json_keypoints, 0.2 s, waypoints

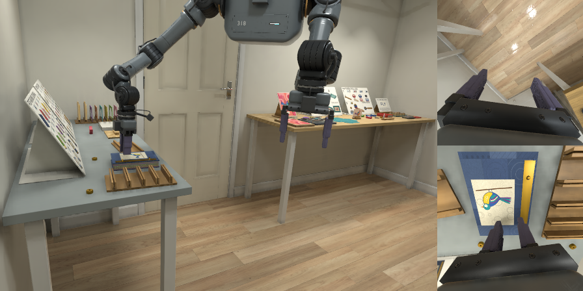R 416 -411 64, 5 -3 -100, 62 78 0, 33. L 565 234 227, 0 0 -100, 0 100 0, 94. Base. Camera 1318 238 397, -92 -28 -27, -31 95 6
{"right": {"points": [409.9, -406.8, 184.2, 399.3, -431.5, 64.3, 432.3, -390.3, 64.5]}, "left": {"points": [565.0, 234.4, 347.0, 565.0, 291.4, 226.9, 565.0, 177.4, 227.0]}, "base": [0.0, 0.0, 0.000]}

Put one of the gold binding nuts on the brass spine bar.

{"right": {"points": [411.1, -453.3, 188.4, 400.7, -481.1, 68.6, 429.7, -431.1, 68.4]}, "left": {"points": [565.0, 234.1, 346.9, 565.0, 291.1, 226.9, 565.0, 177.1, 226.9]}, "base": [0.0, 0.1, 0.000]}
